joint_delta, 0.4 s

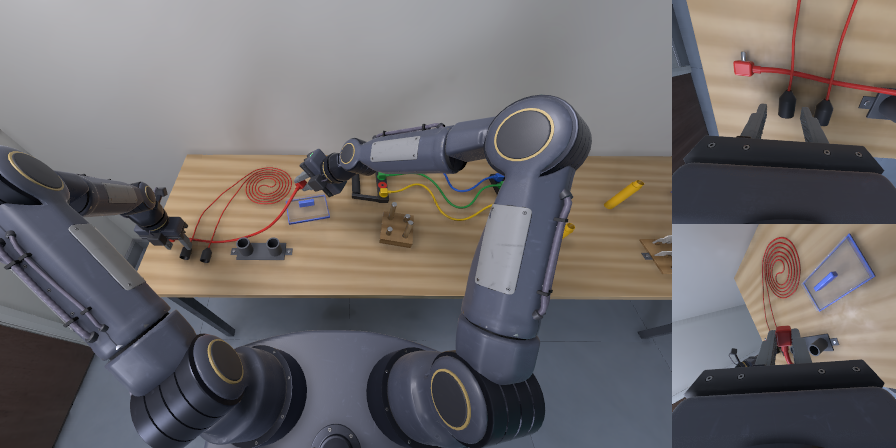R joints -8 50 19 93 3 15 37, 548 99 215, 30 64 -71, -30 -64 -71, 21. L joints 34 43 -3 88 -23 39 -19, 439 477 56, 0 0 -100, 1 -100 0, 48. Torso joints 585. Base. Camera 44 2 786, 55 1 -84, 1 -100 0

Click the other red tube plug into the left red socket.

R588530535508485488437479 L503542490505493453511500 B500500500
